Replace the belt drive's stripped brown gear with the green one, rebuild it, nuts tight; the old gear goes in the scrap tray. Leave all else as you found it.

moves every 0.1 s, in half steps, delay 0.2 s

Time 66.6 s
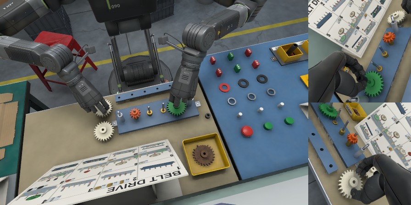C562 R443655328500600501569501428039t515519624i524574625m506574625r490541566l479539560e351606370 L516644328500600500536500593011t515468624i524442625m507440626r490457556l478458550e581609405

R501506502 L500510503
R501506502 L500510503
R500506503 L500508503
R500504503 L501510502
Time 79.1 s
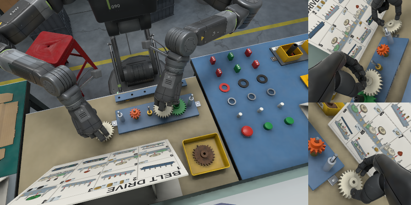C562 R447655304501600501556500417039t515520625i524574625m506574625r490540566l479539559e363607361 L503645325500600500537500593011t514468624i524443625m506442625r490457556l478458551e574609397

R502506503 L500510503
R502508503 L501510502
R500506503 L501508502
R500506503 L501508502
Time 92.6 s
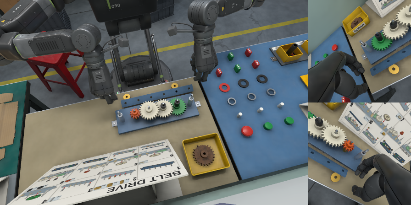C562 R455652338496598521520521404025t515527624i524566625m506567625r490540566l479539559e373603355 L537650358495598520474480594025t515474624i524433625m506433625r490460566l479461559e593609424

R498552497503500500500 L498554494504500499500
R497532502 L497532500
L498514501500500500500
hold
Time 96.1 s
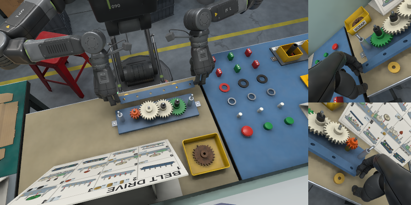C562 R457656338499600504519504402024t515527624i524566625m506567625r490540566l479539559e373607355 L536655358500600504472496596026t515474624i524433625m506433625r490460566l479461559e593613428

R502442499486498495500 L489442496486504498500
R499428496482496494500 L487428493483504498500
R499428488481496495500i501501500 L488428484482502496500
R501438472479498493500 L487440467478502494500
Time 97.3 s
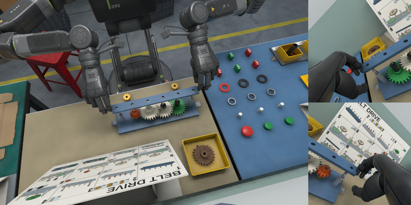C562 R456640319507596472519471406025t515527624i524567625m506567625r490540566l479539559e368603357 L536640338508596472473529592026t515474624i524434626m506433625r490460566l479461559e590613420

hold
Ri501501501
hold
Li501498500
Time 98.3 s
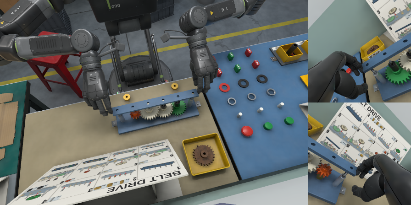C562 R456642319507595471518470406025t515527624i523567626m506567625r490540566l479539559e368604357 L535641338508595471473530592026t515474624i524433625m506433625r490460566l479461559e590614421

R506508505 L492508503i501500500
R506510505 L494508502
R505508506 L493510501
R504508505 L491508502
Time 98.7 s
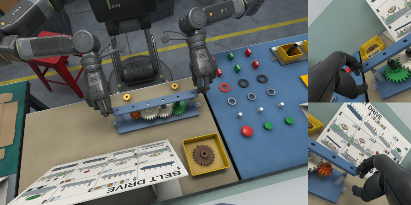C562 R456643319507595471518470406025t515527624i524566625m506567625r490540566l479539559e368605357 L535643339508595471473530592026t515474624i523433625m506433625r490460566l479461559e590615421

R504508505 L491508502i502499500
R505510504i501501501 L491508502
R506508505 L491508502
R506508505 L491508502
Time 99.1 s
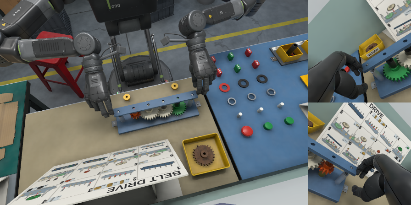C562 R456646319507595471518470406025t515527624i524567625m506567625r490540566l479539559e368606357 L535646339508595471473530592026t515474624i524433625m506433625r490460566l479461559e590616421

R506508505 L493508501
R505508504 L493510501
R506508505 L491510502
R505508506 L491508502
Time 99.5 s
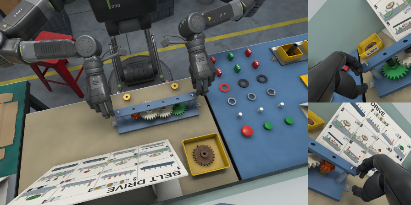C562 R456648319507595471518470406025t515527624i524567626m506567625r490540566l479539559e368608357 L535648339508595471473530592026t515474624i524433625m506433625r490460566l479461559e590617422

R505506506 L491504502
hold
Li501499501
hold
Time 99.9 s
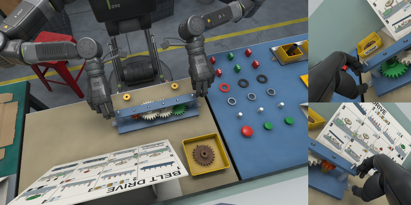C562 R456650319507595471518470406025t515527624i524567626m506567625r490540566l479539559e368608358 L535650339508595471473530592026t515474624i524433625m506433625r490460566l479461559e590618422

hold
R493496501t500496500i502506500m500504500 L504496505t500504500i502495500m500496500
R483494501500496500500t500490500i502513500m500510500 L515494509t500509500i502488500m500490500
R480488513510492503500t500490500i502514499m500510500 L510490523508500504500t500509500i502486499m500490500
R482484529518486506500i499507499 L499488534519496505500i499492500
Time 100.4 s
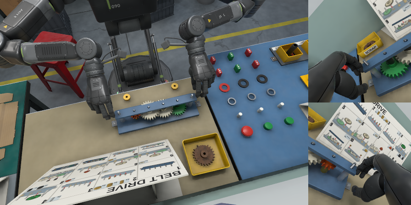C562 R455650319507595471519470406029t515525624i525570626m506569625r490540566l479539559e368608358 L536650339507595471474530592030t515476624i525431626m506431625r490460566l479461559e590618422

R489484541526482508500i498500500 L482488542527492509500i498499500
R496486546527480509500 L472488542530490509500i498502500
R511490553526476510500 L459492539525482509500
R526494556521470507500i500499500 L447496533518476506500i500501500
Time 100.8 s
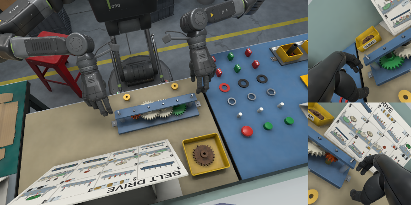C562 R452648327505599487530486406046t515517624i524579625m506577625r490540566l479539559e363604361 L534648347503599487468514594046t515483624i524421626m506423625r490460566l479461559e590615422

R544502557516466505500 L434504526514468505500i500501500e449508415
R555512551511466504500 L429510517511468504500e441498411
R555530541508474504500 L436526509507476502500e449488428
R543546530504484502500 L451544505504488499500e465486451
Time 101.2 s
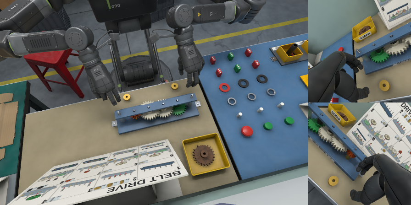C562 R460648338502600499551498414046t515516624i524578625m506577625r490540566l479539559e367602358 L522649353500600497451502587046t515483624i524423625m506423625r490460566l479461559e582616407

R526544518 L472544504502494499500e480496475
R511534507 L488532504e494504492
R501516502 L498516504e500506503
Le502504503
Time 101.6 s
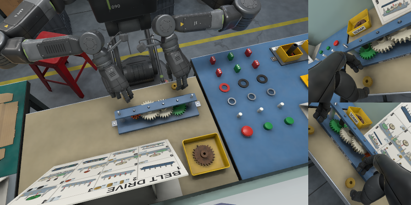C562 R466656342501600501557500418046t515516624i524578625m506577625r490540566l479539559e372607355 L515657353500600499445501583046t515483624i524423625m506423625r490460566l479461559e577615400

hold
hold
hold
hold
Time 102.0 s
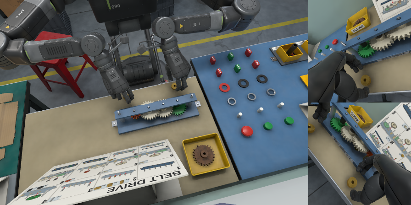C562 R466657342501600501557500418046t515516624i524578625m506577625r490540566l479539559e372607355 L515658353500600499445501584046t515483624i524423625m506423625r490460566l479461559e577615400

hold
R501498502
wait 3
R501508502 L500508503
R501518502 L501520502
R501532502 L501534502
R501536502 L501536502
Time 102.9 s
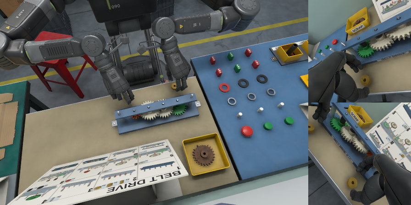C562 R466659342501600501557500418046t515516624i524578625m506577625r490540566l479539559e372608355 L515660353500600499445501584046t515483624i524423625m506423625r490460566l479461559e577616401

R501526502 L500526503
hold
hold
hold
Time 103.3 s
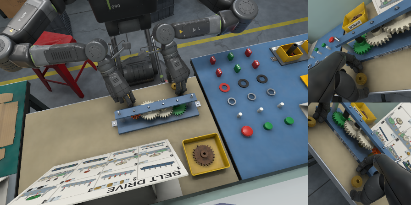C562 R466664342501600501557500418046t515516624i524578625m506577625r490540566l479539559e373611356 L516664353500600499445501584046t515484624i524423625m506423625r490460566l479461559e577619402

R498498501t500503500i500497500m500497500 Lt500498500i500503500m500503500
Rt500508500i500492500m500492500 Lt500492500i500508500m500508500
Rt500512500i500488500m500488500 L500502503500500500500t500488500i500512500m500512500
Rt500511500i500488500m500488500 Li500512500m500512500
Rt500509500i500495500m500495500 Lt500488500i500506500m500505500
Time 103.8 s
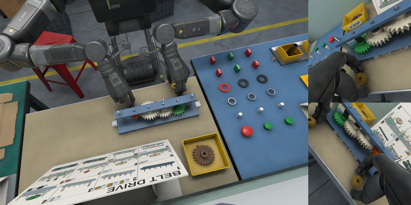C562 R466664342501600501557500418032t515523624i524570625m506570625r490540566l479539559e372611356 L515664354500600499445500584037t515481625i524430626m506430625r490460566l479461559e577619402

Rt500499500i500499500m500499500 Lt501498500i500501500
Rt501505498i499497499m500497498r500500499 Lt501492498i500502499m500503499r500499499l500500499
R500496500t501511496i499494498m499493497r500500497l500500498 L503502500t501486496i499506498m500507497r500500497l500500497
R501488502t502517495i499492497m499492496 L503494500t502482495i499508498m500508497
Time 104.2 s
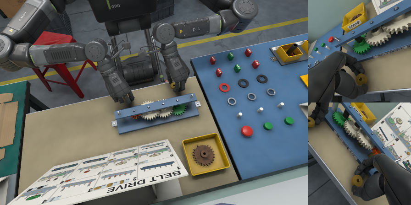C562 R466664342501600501557500417025t515526624i524566626m507566626r490540566l479539559e372611356 L515664354499600499446500584026t515477625i524436625m506435626r490460565l479461559e577619402

R500474500i499492498r500500497l501500497 L503478500r500500497
R502446496i499492498m500492498r500500497 L504446492t501484496i499508498m499509497r500500497l501499498
R499418486500500500500m500493498l501501498 L508416484l501499498e503438488
R496404465r500500497l500500498 L517402466r500500497l501499498e508418491
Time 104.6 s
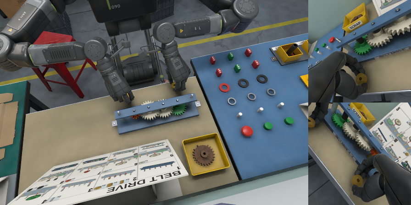C562 R466660341501600501556500417022t515528624i524565625m506564624r491540562l479539556e372609355 L516660353500600499445500584022t515474624i524437625m506435625r490460562l479461556e577617401

R491406443t501515496l500500498 L530406451l500500498e509424498
R491418423r499500497l500500498 L539420436r500499497l500500498
R492430412 L545434427
R494452414500502500500r500501498l500501498 L545452427l500499498
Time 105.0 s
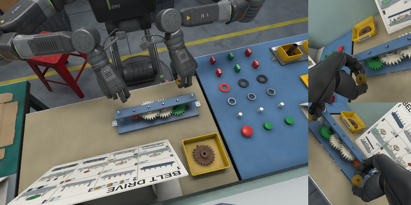C562 R465642331501600501556500417022t515528624i524565625m506564625r490540559l479540554e372599355 L521643344500600499445501584022t515474624i524438625m506436625r490460559l479460553e578603400

R495472425 L539470436
R498500456 L523496462r500499499
R499516483r499501499l500501499 L507516487
R500518500 L500518503
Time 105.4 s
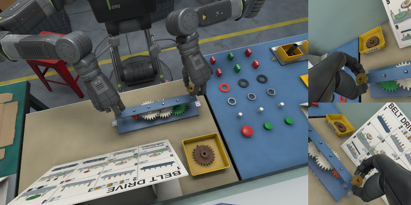C562 R464636316501600501556501417022t515528624i524565625m506564625r491541557l479540552e374597354 L529636331500600500445500584022t515474624i524438625m506436625r490459557l479459552e578601400

Lt500484496r499499499l500499499
Rt500515496r500501499
hold
hold
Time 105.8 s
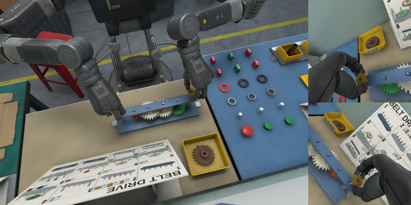C562 R464639316501600501556500417022t515528624i524565625m506564625r490542557l478541551e373599354 L529639331500600499445501584022t515474624i524438625m506436625r490458556l478458551e578602400

hold
R500498503
R498500504 L503498500
R498502504 L504500499502500499500
R500506503 L504506499
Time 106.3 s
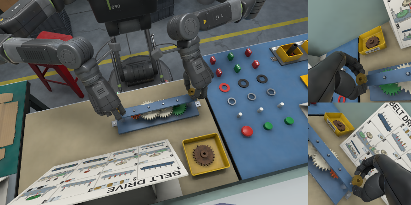C562 R464639316501600501556500417022t514528624i524565625m506564625r490542556l478541551e373599354 L529639331500600499445501584022t514474624i524438625m506436625r490458556l478458551e578602400

R500508503 L502510499
R501510502 L500510500
R501510502 L501508502
R501510502 L500508503
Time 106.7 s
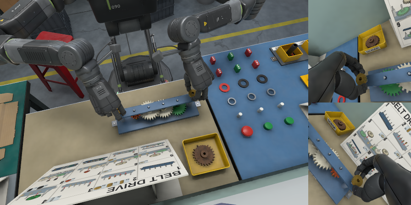C562 R464641316501600501556500417022t514528624i524565625m506564625r490542556l478541551e373600355 L530641330500600500445500584022t514474624i524438625m506436625r490458556l478458551e578603400

R500508503 L500510503e501500502
R498508501 L500510503
R498508501 L500508503
hold
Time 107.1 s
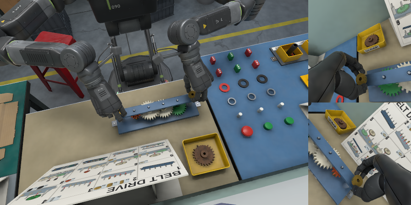C562 R464643316501600501556500417022t514528624i524565625m506564625r490542556l478541551e373601355 L530643330500600500445500584022t514474624i524438625m506436625r490458556l478458551e579604401

R500500503 L501500502
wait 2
Rt501508498i499496499m500496499 Lt501492499i499504499m500504499
Rt500499500i500499500m500499500 L500500503t500499500i500499500m500500501
Ri500501500m500501500 Lt500501500m500499500
R502498506t500498500i500502500m500502500 L502500506t500501500i500498500m500498500
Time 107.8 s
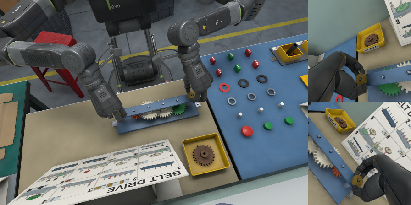C562 R464644316501600501556500417024t514526624i524565625m506565626r490542556l478541551e373601355 L530644330500600500445500584024t514475625i524437625m506435626r490458556l478458551e579604401

R514496527t500498500i500502500m500502500e509492495 L513500530t500502500i500498500m500498499
R522496544t500498500i500503500m500502500 L522498551t500503500i500497500m500497500
R502496529t500499500i500502500m500500499 L501496534t500502500m500497500
R467496500m500495498 L466496501
R436498476m500493497 L434498478t500499500i498509498
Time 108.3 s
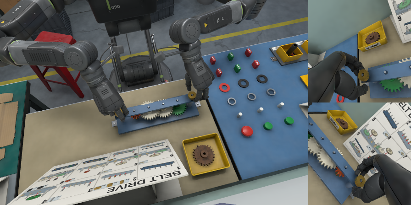C562 R467644320501600501556500417032t514524624i524568625m506574627r490542556l478541551e374600354 L533644336500600500445501583033t514478624i525426627m506433625r490458556l478458551e582604405

R427500465m499489497 L423500469i499512498e450498445
R465502449m499487496 L461500457i499515497e466496466
R520502444i497489498m500496499 L518498448i500505499m501512498e492496493
R575500479i499496499m500503501r500499502l500499502 L577496478i500496500m500504498r500501502l500501501e534500534
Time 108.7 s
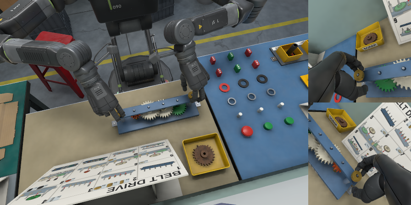C562 R460643316501600501556500417035t514524624i526578626m506570625r490542556l478541551e368600357 L525644332500600500444500583036t514477624i524431625m505421627r490458556l478458551e576604398

R593500529i499500500r500497503l501497503 L594498523i500493501m500500499r500501504l500502504e554500559
R554498567t501499500m500504501r500499506l500498505 L552496563m500498500l500501503e550502558
R509496579t514504501i500502500 L507498573t491493499e526502533
R468496540t516511500l500500503 L462500539t493490498r500500502l501500502e493502491
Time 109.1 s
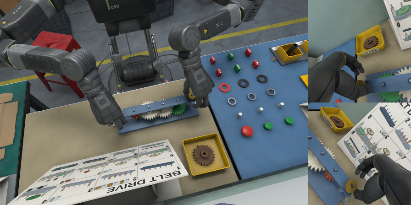C562 R467644313500600501555501417038t499516623i523569625m506569625r490540559l479539553e378600353 L533644329500600500446500584041t525487625i523432625m506431625r490459559l478459553e581604404

R444498493t503503500r500500502 L442498494t499497499
R431500470m500499500r500500502l501500502 L428498470t499500500r500500502l500500502
R427500465m499494499r500500502 L425498465r500500502l500500502
R468498456t499499500i499496500m500493498r500500502 L466494456i501508499m501503499r500500502
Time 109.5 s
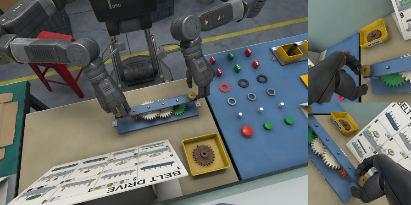C562 R464644319501600500557500418034t517524624i524571625m507576626r490541563l478539557e370600356 L530644334500600499444501583034t514476624i523423626m506430625r490459561l478460555e578604400

R525498450i498491499m500498499 L523494452i501502500m501509498r500500502
R578496483i500497500l500500501 L578496483t501500500m501503499r500500502l500500501e535496536
R589498530i500500501 L592500527i500499500m500501500e559496563
R550498568498500501500i500501501m500501501 L552498566m500499500e550498558
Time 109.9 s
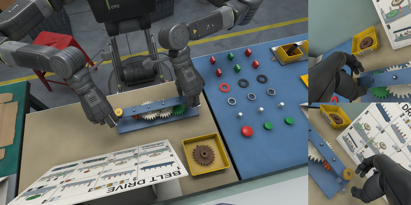C562 R461644310501600501556500417031t516523624i523570625m506569625r490541565l479539558e374601354 L526644325501600500445500584032t514477624i524431625m506430625r490459564l478460557e576604398

R506498579t513507501i500501500 L508500575t491494500r500501501l501501501
R464498538t509509500 L467498539t491491499
R442500494t502503500 L444498496t497497500r500501501
R430500468t499500500r500500501 L427496471t499499500i500501500l500501501
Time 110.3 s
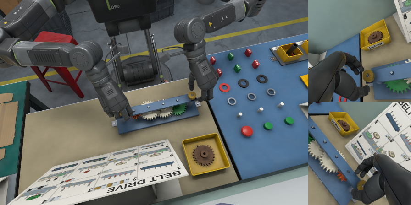C562 R468644321500600500556500417033t515522624i524570626m506571626r490541565l479539559e374601354 L534644336500600499445501584033t517478625i524430625m506430625r490459565l478460558e582604405

R428502462m499492498 L421496467t501501500
R467500455m499491497 L461498457i500508500e465496464
R523498449i498490499m500498499 L521498448i500502500m501509499e496496495
R575494479i500497499e573492463 L578498480e535498536
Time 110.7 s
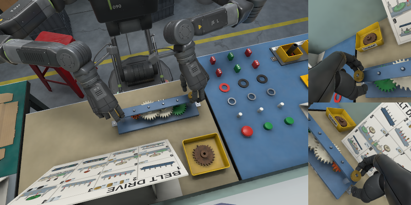C562 R457644315500600501556500417035t515523624i524575626m506570625r490541566l479539559e367601358 L523644331500600500445500584035t515476624i524429625m506424626r490460566l478461559e574604396

R591498526i500499500e569492469 L596502529i500499500m500501500e559502566
R553496565i500501500 L556500568e554502562
R507496578t513507501m500501501 L509500577t491494500e527502535
R467498539t511510500 L462500539t493491499e493504491
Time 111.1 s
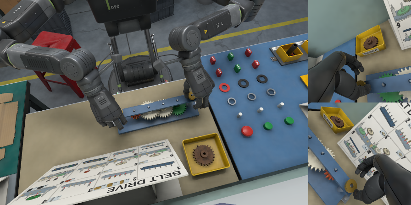C562 R467644313500600501555501417041t502514623i524570625m506570625r490541566l479539559e378600353 L533644329500600500446500584041t526486625i524430625m507430625r490460566l478461559e582604405

R441498493t502503500 L439498494t498497500e468500459
R428502470 L427500471t499499500
R427504465t499499500m499493498 L424500468i501506499
R467502455t499499500m499492498 L464496457i500510499
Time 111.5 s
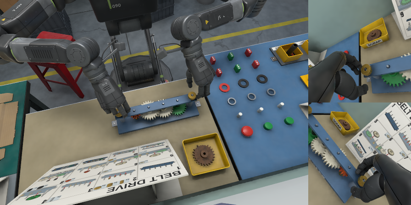C562 R464644319500600500557500418035t516524624i524571625m507577627r490541566l479539559e370600356 L530645335500600499444501583035t514476624i523422626m506430625r490460566l478461559e579604401

R525500450i499491499m500498499 L520496451t500501500i500503499m501510498
R579496481i500498500m500501500 L577496478m500504499
R593498529 L592502524i500499500m500501500e556498563
R554496567 L552500563m500499500
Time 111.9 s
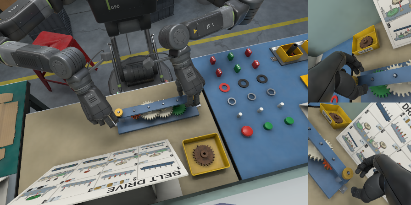C562 R458644311501600501556500417031t515523624i524570625m506569625r490541566l479539559e370601356 L524644327501600500445500584031t515476625i524431625m506429625r490460566l478461559e574604396

R509494579t513507501 L507502573t491493499
R467496539t511510500 L461502538t494492498
R446498496t502503500 L446500496t498498499
R457500480 L454498480t499500500i500501500
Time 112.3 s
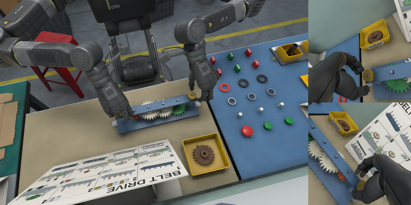C562 R468644321500600500556500417033t515522625i524570625m506570625r490541566l479539559e375600354 L534645337500600500445500584033t516478625i524430625m507430625r490460566l478461559e582605405

Rt498499500m499494499
R487500500m499492498 Li500509499
Rm499492498 Li500509499m500503500
Ri499496499m499491498 Li499511499
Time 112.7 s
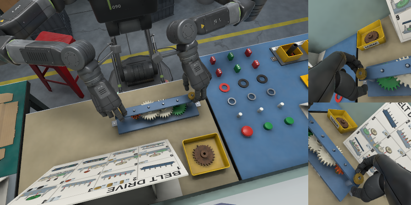C562 R463644318501600501556500417035t516524625i525573626m507576626r490541566l479539559e371601355 L529645334501600500444501583037t515477624i524423626m506427625r490460566l478461559e579605401

Ri499495499m499490498 Li499512498m500505499
Ri498494499m500489497 L488498504i499513498m501506499
R483500501i498493499m500489497 L478498502i499513497m501507499
R457498493i498492499m500489497 L454498493i498514497
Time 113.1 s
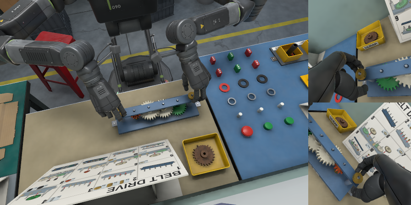C562 R463644318501600500556500417036t515523625i525574626m506574626r490541566l479539559e371601356 L529645333501600499445501583037t515477624i525425626m506426626r490460566l478461559e579605401

R453500478m500489497 L447498478m500508499
R488502456i498487498e512496493 L481500456i498509498m500512498e476496476
R544504456i499488498m500504501 L540498456i500496501m500513497e508494507
R591498493i501499500m500507502 L588496492i501492502m500502499e544494547
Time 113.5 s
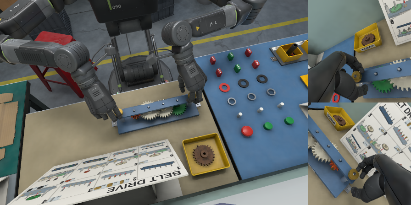C562 R457644315501600501556500417029t515523625i523571625m506563623r490541566l479539559e368601357 L522645330500600500445500584029t515477624i523438623m507428626r490460566l478461559e574605396

R586498539i501504501 L584498539i501492502m500496501
R539494573i501505501 L538494572m500494501
R492496567t516512500m500501500 L492496562t490490499
R454498523i500502500m500501500 L453498521t497495499
